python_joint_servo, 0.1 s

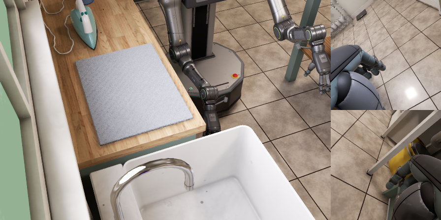R joints 18 0 73 -17 -54 17, 676 -252 372, 2 -13 -99, 99 -14 3, 53, tips 17 7 148, 18 105 149, 8 52 88, -12 48 79, -25 46 71. L joints 32 13 96 9 -90 10, 728 267 635, 0 0 -100, -100 0 0, 114, tips 18 13 147, 25 -124 148, 5 -124 149, -15 -125 145, -33 -123 122. Torso joints 499. Camera 1721 -848 1879, -64 21 -73, 34 94 -3
right.servo_j([0.308, -0.005, 1.282, -0.293, -0.943, 0.293])
right.gripper.move(0.053)
right.move_thumb(0.017, 0.007, 0.148)
right.move_index(0.018, 0.105, 0.149)
right.move_middle(0.008, 0.052, 0.088)
right.move_ring(-0.012, 0.048, 0.079)
right.move_little(-0.025, 0.046, 0.071)
left.servo_j([0.565, 0.226, 1.682, 0.163, -1.579, 0.177])
left.gripper.move(0.114)
left.move_thumb(0.018, 0.013, 0.147)
left.move_index(0.025, -0.124, 0.148)
left.move_middle(0.005, -0.124, 0.149)
left.move_ring(-0.015, -0.125, 0.145)
left.move_little(-0.033, -0.123, 0.122)
torso.move(0.499)

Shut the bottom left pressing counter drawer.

finish()
